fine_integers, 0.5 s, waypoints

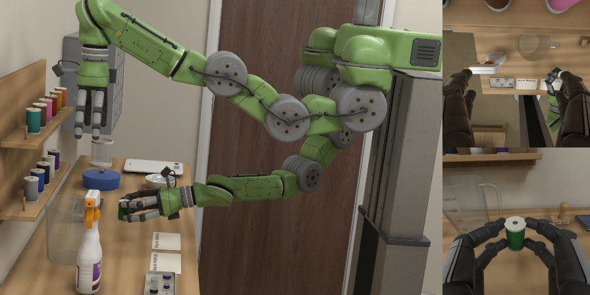R 603 -6 91, 96 0 -26, 0 -100 0, 24, tips 19 -21 146, 18 19 146, -18 18 146, -18 -21 146. L 681 198 345, 0 0 -100, 0 -100 0, 126, tips 18 74 147, 18 -74 147, -18 -74 147, -18 74 147. Camera 513 1652 645, -9 -97 -22, -99 7 9
60324,-563,9137,-24983,-23,-19045,2398,1850,-2084,14622,1842,1913,14613,-1842,1850,14626,-1842,-2125,14604,68085,19792,34528,31410,2,-39,12610,1842,7402,14656,1842,-7410,14652,-1842,-7410,14652,-1842,7409,14653

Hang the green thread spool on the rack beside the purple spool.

72266,-4167,24801,-25265,-126,-18800,937,1846,-1271,14390,1842,771,14260,-1842,714,14284,-1842,-993,14241,68113,19784,34526,31417,12,-15,12610,1842,7402,14657,1842,-7410,14653,-1842,-7410,14652,-1842,7409,14653
